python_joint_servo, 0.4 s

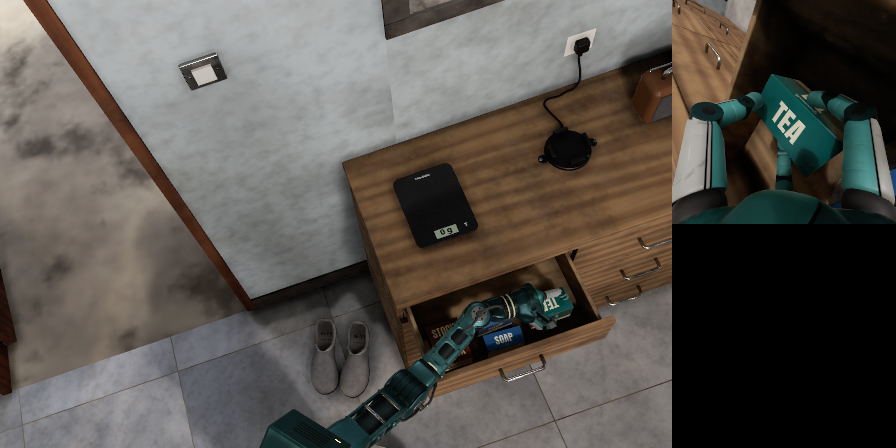R joints 61 47 44 -78 -29 -101, 340 -684 714, 0 -71 -71, 0 71 -71, 60, tips 0 -37 153, 34 20 153, -34 20 153. Torso joints 428. Camera -188 -184 2588, 45 -2 -89, -30 -95 -13
arm.servo_j([1.066, 0.827, 0.763, -1.360, -0.514, -1.763])
arm.gripper.move(0.060)
arm.move_thumb(0.000, -0.037, 0.153)
arm.move_index(0.034, 0.020, 0.153)
arm.move_middle(-0.034, 0.020, 0.153)
torso.move(0.428)

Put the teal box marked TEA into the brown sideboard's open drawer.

arm.servo_j([1.066, 0.831, 0.725, -1.419, -0.505, -1.695])
arm.gripper.move(0.046)
arm.move_thumb(0.000, -0.036, 0.153)
arm.move_index(0.010, 0.006, 0.144)
arm.move_middle(-0.010, 0.006, 0.144)
